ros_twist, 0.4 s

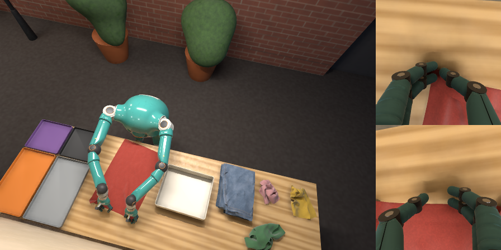R 773 -37 838, 46 2 -89, -6 -100 -6, 32, tips 0 -25 146, 12 23 146, -12 24 147. L 796 167 823, 47 0 -88, 0 -100 0, 2, tips 0 10 145, 12 -9 147, -12 -9 146. Base. Camera 832 508 2483, -48 -7 -87, -23 97 5

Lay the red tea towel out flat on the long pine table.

right_twist: {linear: {x: -0.018, y: -0.047, z: 0.051}, angular: {x: 0.37, y: 0.11, z: -0.48}}
right_gripper: {position: 0.056}
right_thumb: {thumb_x: 0.000, thumb_y: -0.007, thumb_z: 0.000}
right_index: {index_x: 0.000, index_y: 0.007, index_z: 0.000}
right_middle: {middle_x: 0.000, middle_y: 0.006, middle_z: 0.000}
left_twist: {linear: {x: 0.000, y: 0.000, z: 0.000}, angular: {x: 0.00, y: 0.00, z: 0.00}}
left_gripper: {position: 0.003}
left_thumb: {thumb_x: 0.000, thumb_y: 0.000, thumb_z: 0.000}
left_index: {index_x: 0.000, index_y: 0.000, index_z: 0.000}
left_middle: {middle_x: 0.000, middle_y: 0.000, middle_z: 0.000}
cmd_vel: {linear: {x: 0.000, y: 0.000}, angular: {z: 0.000}}
